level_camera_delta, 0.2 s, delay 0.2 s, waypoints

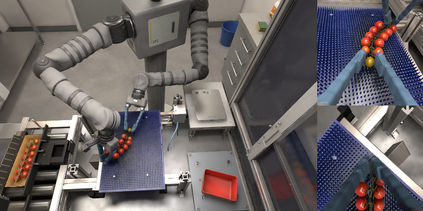R -242 850 300, -20 94 -28, -81 0 59, 3. L -141 836 452, -23 49 -84, -97 0 26, 18. Camera 1033, 0 82 58, 100 0 0

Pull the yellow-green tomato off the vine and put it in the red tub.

R500500500500500500497 L528468487500500500494
